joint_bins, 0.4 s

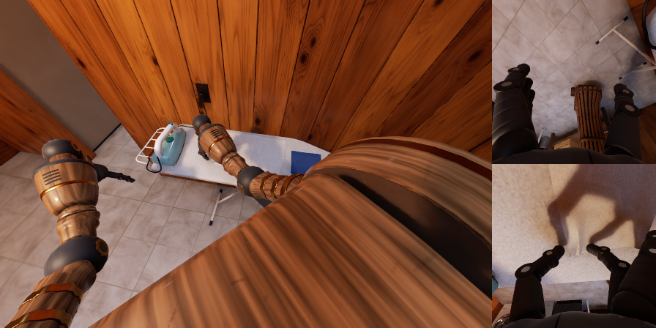R joints 40 -4 56 -3 -97 139, 668 -196 901, 0 0 -100, -73 -68 0, 34, tips 0 -24 145, 23 102 130, 0 28 147, -23 102 130. L joints 48 0 54 0 -102 90, 700 237 974, 0 0 -100, 0 -100 0, 126, tips 0 76 145, 23 -74 147, 0 -74 147, -23 -74 147. Torso joints 868. Camera 113 -42 1583, 50 -34 -80, -56 -83 0

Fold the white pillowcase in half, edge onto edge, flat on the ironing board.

125 129 140 129 119 126 35 128 128 128 128 128 128 128 124 128 128 128 128 129 129 125 128 129 128 255 128 128 128 128 128 128 128 128 128 128 128 128 128
